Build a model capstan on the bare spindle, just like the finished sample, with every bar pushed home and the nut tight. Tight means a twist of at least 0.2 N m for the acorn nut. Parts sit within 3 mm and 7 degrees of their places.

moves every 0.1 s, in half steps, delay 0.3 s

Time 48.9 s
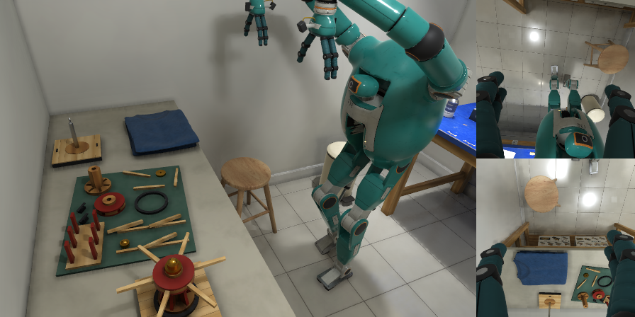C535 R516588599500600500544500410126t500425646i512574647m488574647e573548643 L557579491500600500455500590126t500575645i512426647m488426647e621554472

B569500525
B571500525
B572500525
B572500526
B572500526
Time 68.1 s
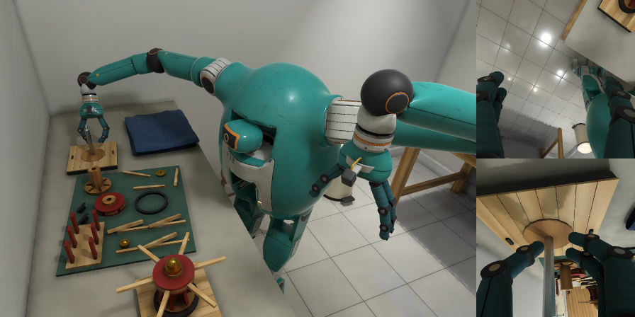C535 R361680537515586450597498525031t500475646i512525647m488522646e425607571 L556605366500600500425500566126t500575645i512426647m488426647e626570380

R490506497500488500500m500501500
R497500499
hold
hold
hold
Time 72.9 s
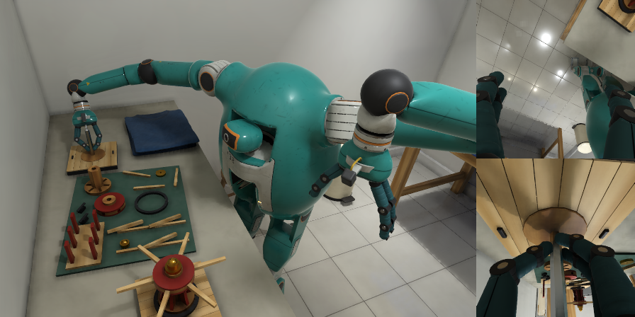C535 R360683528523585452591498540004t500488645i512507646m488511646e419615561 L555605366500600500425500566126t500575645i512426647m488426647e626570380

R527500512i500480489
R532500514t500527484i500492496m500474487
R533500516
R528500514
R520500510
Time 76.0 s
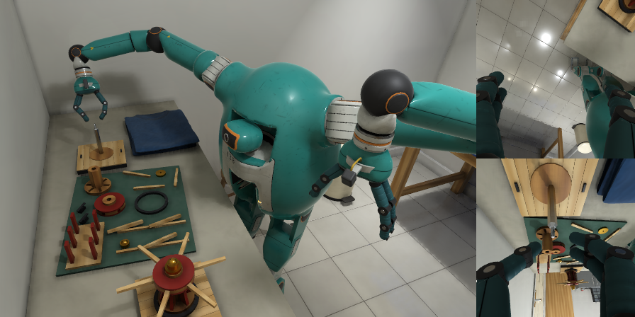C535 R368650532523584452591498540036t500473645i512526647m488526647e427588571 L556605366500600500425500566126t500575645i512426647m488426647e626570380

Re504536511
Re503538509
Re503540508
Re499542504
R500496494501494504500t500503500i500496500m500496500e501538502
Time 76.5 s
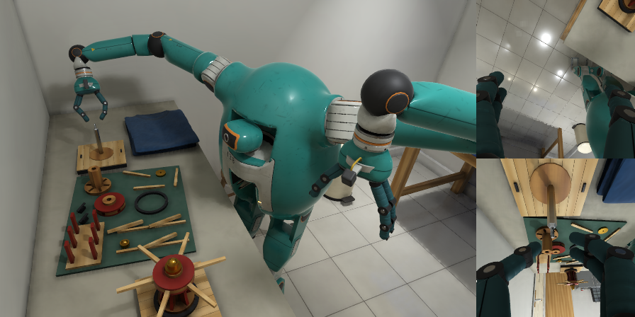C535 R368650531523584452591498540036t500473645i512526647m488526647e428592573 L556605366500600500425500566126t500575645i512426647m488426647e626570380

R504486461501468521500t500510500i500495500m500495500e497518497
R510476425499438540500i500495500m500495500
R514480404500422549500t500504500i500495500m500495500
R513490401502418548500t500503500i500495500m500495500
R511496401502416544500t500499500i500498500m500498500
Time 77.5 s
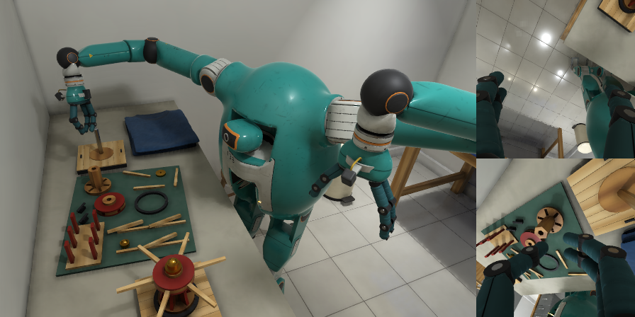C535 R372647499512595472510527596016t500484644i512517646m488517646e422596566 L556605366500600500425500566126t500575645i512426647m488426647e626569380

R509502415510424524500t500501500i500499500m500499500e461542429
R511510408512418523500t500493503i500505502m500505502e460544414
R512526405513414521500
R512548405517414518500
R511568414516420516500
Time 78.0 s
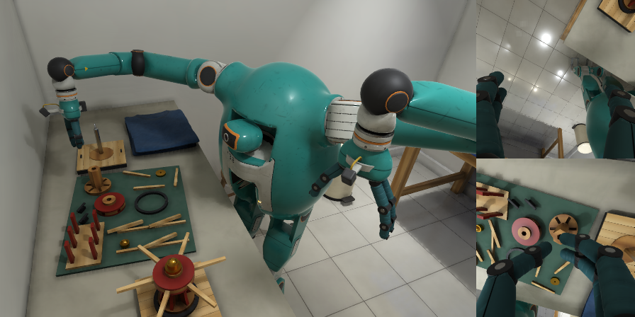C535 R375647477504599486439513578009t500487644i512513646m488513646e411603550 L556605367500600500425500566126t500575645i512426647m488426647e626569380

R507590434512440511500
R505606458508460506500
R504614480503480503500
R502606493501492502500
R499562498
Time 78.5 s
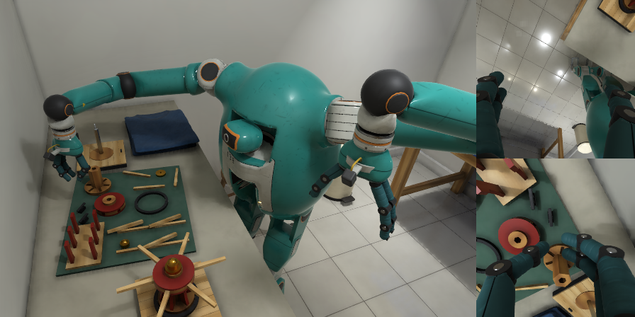C535 R377665455495600500402495521015t500483645i512515646m488515646e405615526 L556605366500600500425500566126t500575645i512426647m488426647e626570380

R500518500
hold
hold
R500514494500508500500
R500528487502514499500
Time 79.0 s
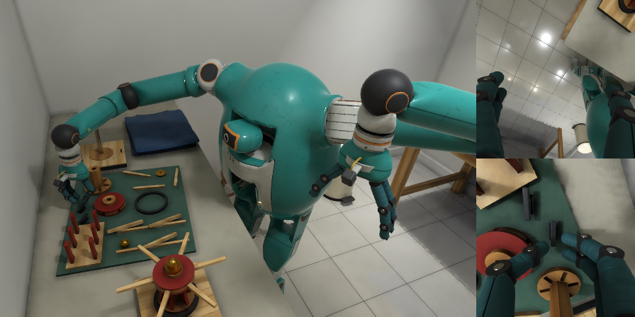C535 R378683453494600501401494514015t500483645i512515646m488515646e407624523 L556605366500600500425500566126t500575645i512426647m488426647e626570380

R501532489502510499500
R500526494500506500500
R502516499
hold
R498500501
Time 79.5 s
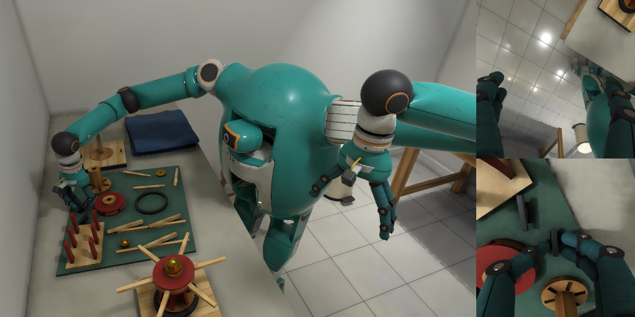C535 R378689451495600502402494521015t500483645i512515646m488515646e408626520 L556605366500600500425500566126t500575645i512426647m488426647e626570380

hold
Rt500503500i500497500m500497500
Rt500504500i500496500m500496500
Rt500504500
Rt500504500i500496500m500496500
Rt500504500i500496500m500496500
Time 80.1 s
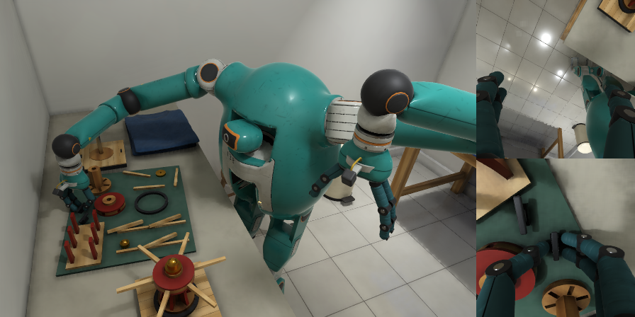C535 R378690451495600502403494522015t500483645i512515646m488515646e408627520 L556605366500600500425500566126t500575645i512426647m488426647e626570380

Rt500504500i500496500m500496500
Rt500501500i500499500m500499500
Rt500506497i500496498m500496498
Rt500511494i500492496m500492496
Rt500512494i500491496m500491496
Rt500512494i500490496m500490496
R500498500t500511495
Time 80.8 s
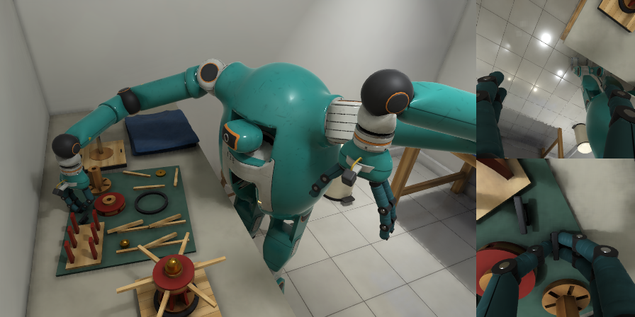C535 R378690451495600502403494522005t500488646i512511647m488511647e408627520 L556605366500600500425500566126t500575645i512426647m488426647e626570380

R500488500
R501470502e499494504
R500434506500498500500
R502404518500496500500
R505400540500492500500
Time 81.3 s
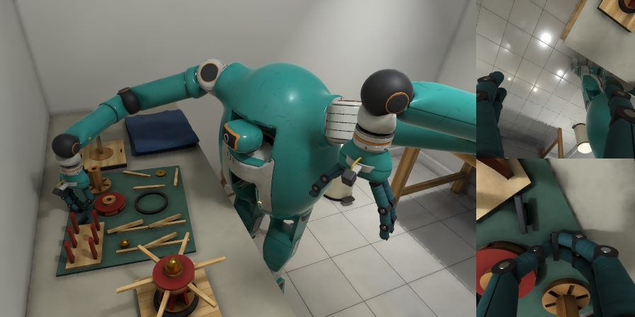C535 R378689451495600502403494522003t500490645i512510646m488510646e408627520 L556605366500600500425500566126t500575645i512426647m488426647e626570380

R510414566499488498500
R511436589499484498500
R512458604501482497500
R515478611501480497500
R515492611500480500500
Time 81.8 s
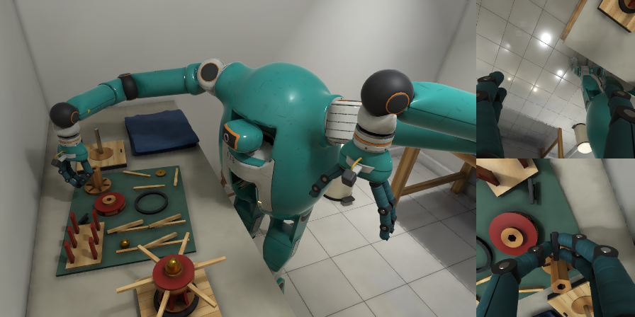C535 R379667460494600501401494516003t500490645i512510646m488510646e406616530 L556605366500600500425500566126t500575645i512426647m488426647e626569380

R512498597500482500500
R511498581499486498500
R510500573501486497500
R510502566501486497500
R509500563499488498500e546360474
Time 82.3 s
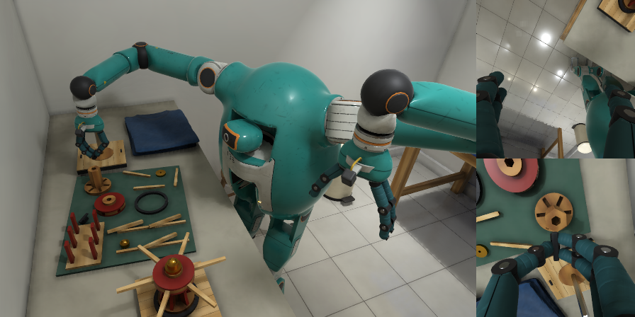C535 R382661489494600500400494498003t500490645i512510646m488510646e416595557 L556605367500600500425500566126t500575645i512426647m488426647e626569380

R507498563500490500500
R505500572501488502500
R511508594500484500500
R513520607500482500500
R513538606500480500500
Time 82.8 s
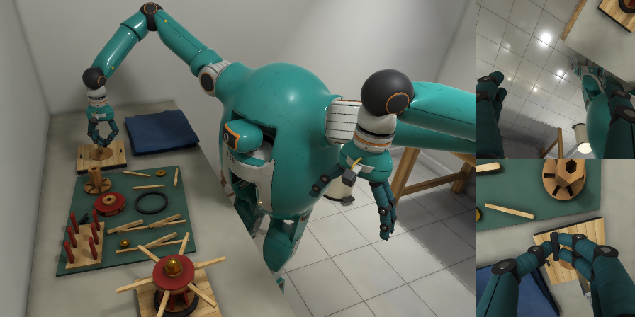C535 R385660508495600500401495486003t500490645i512510646m488510646e428562557 L556605366500600500425500566126t500575645i512426647m488426647e626569380

R510562592500482500500
R507586565500488500500
R505584539
R503548516502498499500 L500500500
R501512504
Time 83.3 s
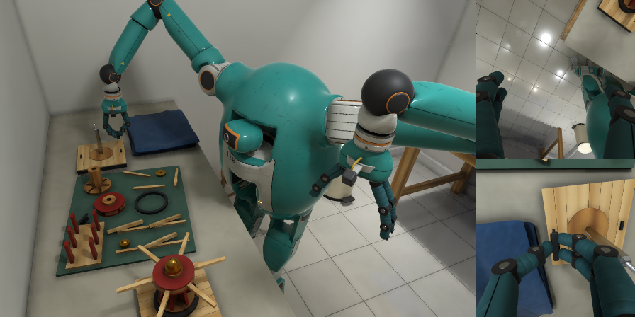C535 R388669534495600498405495470003t500490645i512510646m488510646e434555559 L556605366500600500425500566126t500575645i512426647m488426647e626569380

R502500499500500500500
hold
hold
R496504493505500502500
R492510484510500503500
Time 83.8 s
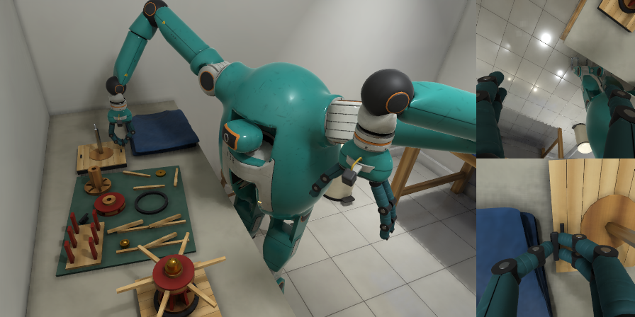C535 R388680539495600498406495467003t500490645i512510646m488510646e430562560 L556605366500600500425500566126t500575645i512426647m488426647e626570380

R493512479510500505500
R492510482510500505500
R494510489
R497508497
R500508500501500502500
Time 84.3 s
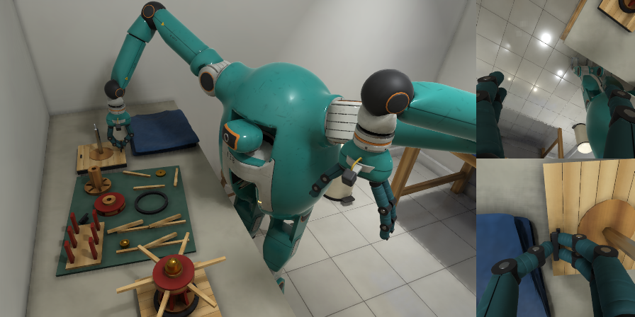C535 R387682537493600504406495467003t500490645i512510646m488510646e428564560 L556605366500600500425500566126t500575645i512426647m488426647e626570380

R500508500
R500510500
R498510501
R500506500
hold
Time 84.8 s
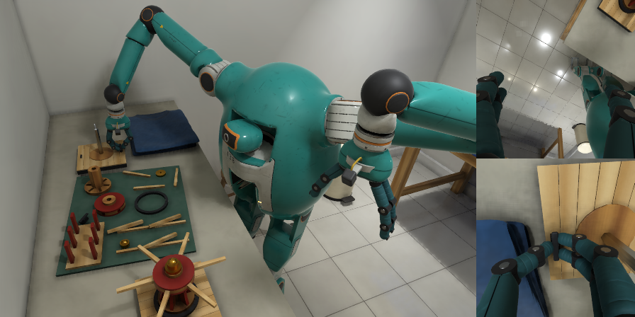C535 R386685535491599507406494467003t500490645i512510646m488510646e427567560 L556605366500600500425500566126t500575645i512426647m488426647e626570380

hold
Rt500508497i500493497m500493497
Rt500503499i500498499m500498499
Rt500499500i500501500m500501500
Rt500498500i500502500m500502500
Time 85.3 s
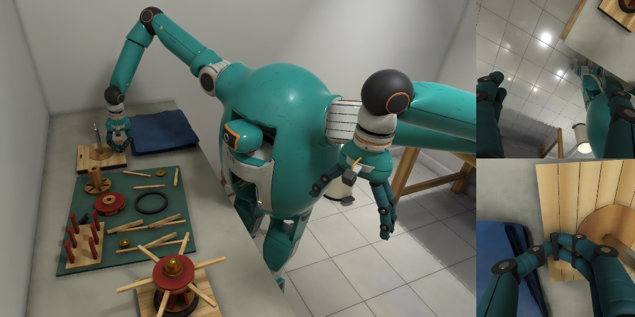C535 R386686535491599507406494467003t500490645i512509646m488510646e426568560 L556605366500600500425500566126t500575645i512426647m488426647e626570380

Rt500497500i500503500m500503500
Rt500496500i500504500m500504500
Rt500492500i500508500m500507500
Rt500494500
Ri500504500
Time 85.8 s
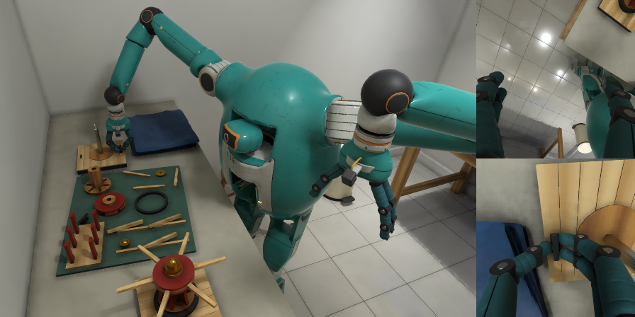C535 R386686535491599507406494467008t500487645i512512646m488512646e426568560 L556605366500600500425500566126t500575645i512426647m488426647e626570380

hold
hold
hold
R499452496
R499406490500502500500
R500396468500506500500
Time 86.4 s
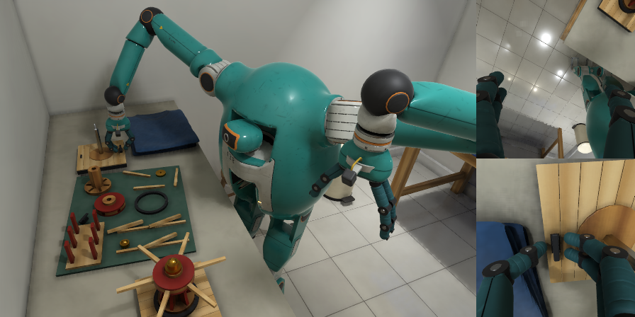C535 R386686535491599507406494467021t500480645i512519646m488519646e426568560 L556605366500600500425500566126t500575645i512426647m488426647e626570380

R501414441497508499500
R497444417497512499500
R496474400497516499500e473528496
R497492399497514499500
R499498410497512499500
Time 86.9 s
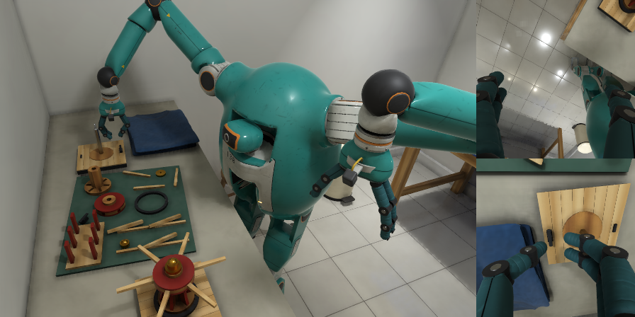C535 R386664526491599506404493472021t500480645i512519646m488519646e433555557 L556605366500600500425500566126t500575645i512426647m488426647e626570380

R497500417496514499500e451634531
R494498420496514501500e450658519
R494498420496512501500
R497500410498514501500
R499502397498516501500
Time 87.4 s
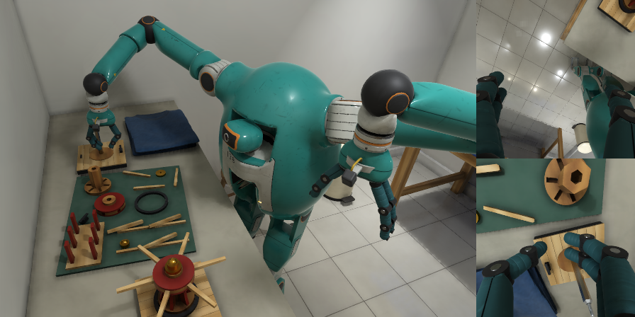C535 R386662500493600504401494485021t500480645i512519646m488519646e423576561 L556605366500600500425500566126t500575645i512426647m488426647e626569380

R497502387498516501500e455578405
R497502387497516499500
R498504389497516499500
R498512389496516501500
R498530395496516501500
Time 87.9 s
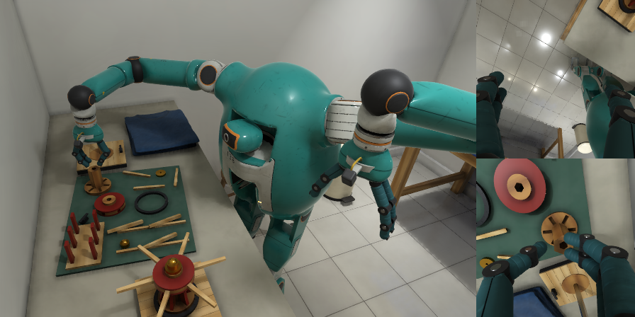C535 R385662472494600503400494500021t500480645i512519646m488519646e410608546 L556605366500600500425500566126t500575645i512426647m488426647e626569380

R498550401496516499500
R498572425498512501500
R498594450498506501500
R500578475498504501500
R500536494
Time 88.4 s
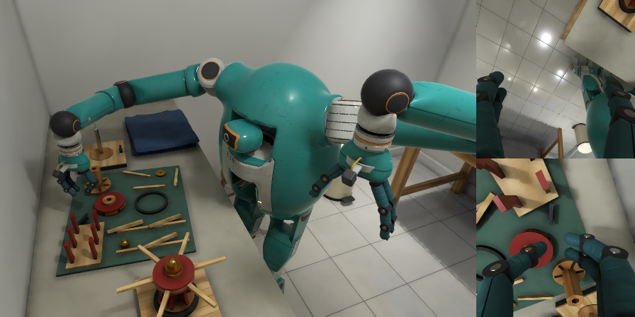C535 R385671444495600502401495515021t500480645i512519646m488519646e405620517 L556605366500600500425500566126t500575645i512426647m488426647e626569380

hold
hold
R500504500
R499516498498500501500
R499528498
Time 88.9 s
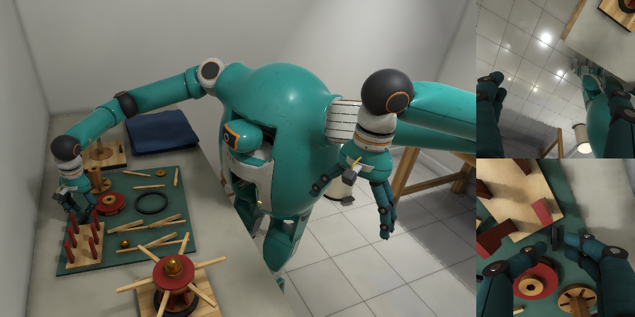C535 R384683439494600501402494518021t500480645i512519646m488519646e408627510 L556605367500600500425500566126t500575645i512426647m488426647e626569380

R500530500
R500526500
R500516500
hold
hold
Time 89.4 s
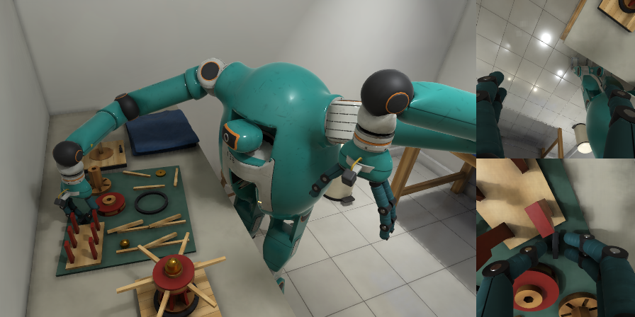C535 R384689439494600501402494518021t500480645i512519646m488519646e408629510 L556605366500600500425500566126t500575645i512426647m488426647e626569380

hold
Rt500504500i500496500m500496500
hold
Rm500496500
Rt500504500i500496500m500495500
Rt500504500
Ri500496500m500495500
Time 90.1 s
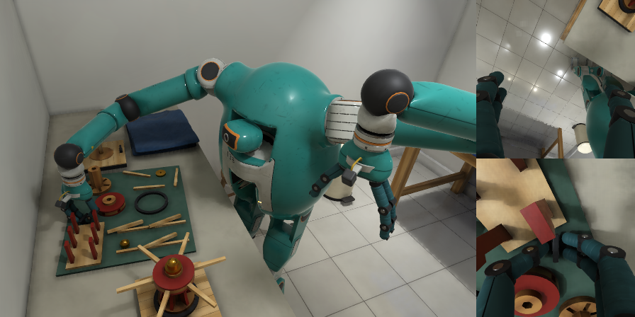C535 R384690439494600501402494518015t500483645i512516646m488516646e409629510 L556605366500600500425500566126t500575645i512426647m488426647e626569380

Rt500504500i500496500m500495500
Rt500504500m500495500
Rt500499500i500501500m500499500
Rt500504498i500497499m500497498
Rt500509496i500494498m500493497
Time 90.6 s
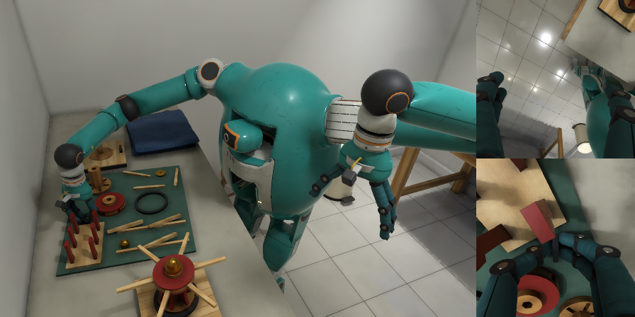C535 R384690439494600501402494518006t500488645i512512646m488511647e409629510 L556605366500600500425500566126t500575645i512426647m488426647e626569380

Rt500513494i500491496m500491495
Rt500511495
Rt500511495i500491496m500491496
hold
Ri500492497
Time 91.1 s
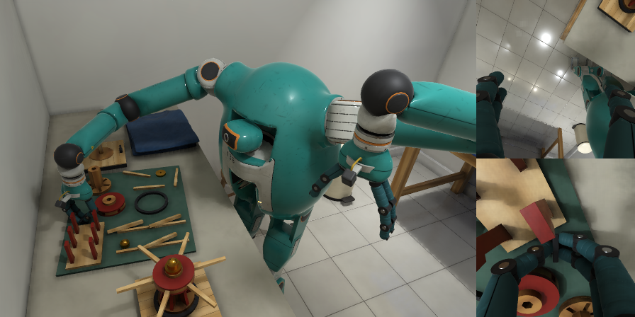C535 R384690439494600501402494518003t500489645i512511646m488509646e409629510 L556605366500600500425500566126t500575645i512426647m488426647e626569380

hold
R500494500
R500482500
R494454508499508498500e495488510
R489422525497524499500
R479416551497546499500
R466434579497572497500
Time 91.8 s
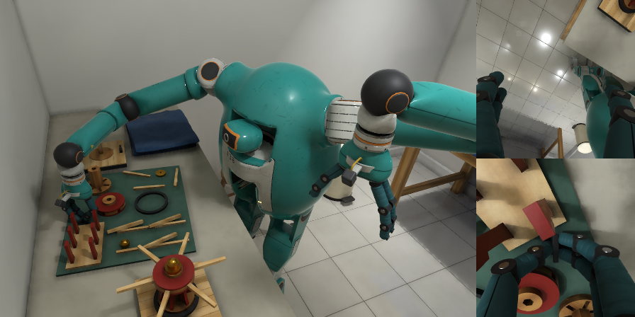C535 R384688439494600501402494518003t500490644i512511646m488509646e408629510 L556605366500600500425500566126t500575645i512426647m488426647e626569380

R459462598499590496500
R457480603499596496500
R457490603499596496500
R456496606499598496500e515488569
R456500606499598498500e517490564
